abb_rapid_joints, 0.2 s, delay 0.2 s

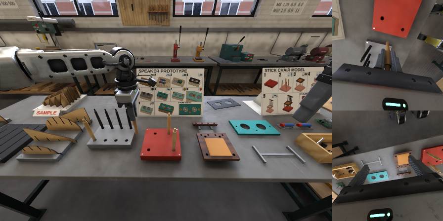R joints 5 123 24 117 133 -98 36, 291 -313 1160, 0 0 -100, 0 100 0, 110. L joints 108 31 -102 88 -74 89 -34, 480 131 1012, -1 0 -100, -100 0 1, 15. Torso joints 393. Base. Head 0 35. Camera 128 0 1284, 82 0 -57, 0 -100 0
T_ROB_R: MoveAbsJ [5.1,122.9,24.4,117.1,133.0,-97.7,36.0], vmax, fine, tool0;
T_ROB_R: g_MoveTo 110.0;
T_ROB_L: MoveAbsJ [108.0,30.7,-102.0,88.2,-74.0,88.6,-34.4], vmax, fine, tool0;
T_ROB_L: g_MoveTo 15.3;
Set_torso [393.5];
Set_base [0.0,0.0,0.0];
Set_head [0.0,35.0];

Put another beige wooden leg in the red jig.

T_ROB_L: MoveAbsJ [105.8,19.7,-100.8,76.5,-73.9,88.3,-34.9], vmax, fine, tool0;
T_ROB_L: g_MoveTo 0.3;
